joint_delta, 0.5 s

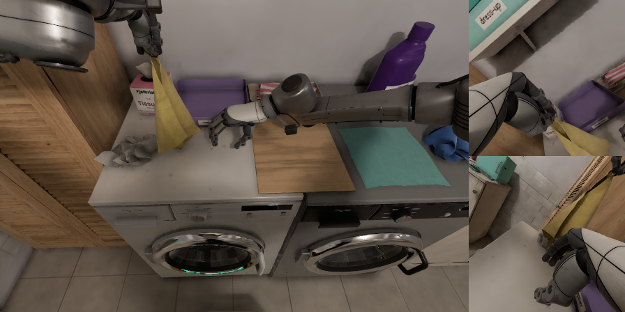R joints 77 48 -95 91 -22 28 94, 592 22 82, 0 35 -94, 0 94 35, 50, tips 13 18 134, 25 84 136, 7 84 135, -11 84 131. L joints 108 75 -91 138 53 -74 97, 600 167 342, 29 0 -96, -96 0 -29, 0, tips 19 -50 131, 24 -59 135, 6 -58 134, -11 -55 131. Torso joints 706. Base. Head 0 49. Camera 134 0 552, 66 0 -76, 0 -100 0

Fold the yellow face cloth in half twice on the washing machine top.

R500500500500500500500499t500500500i500501500m500500500r500500500 Lt500491496i498510496m500502499r500500500 B500500500
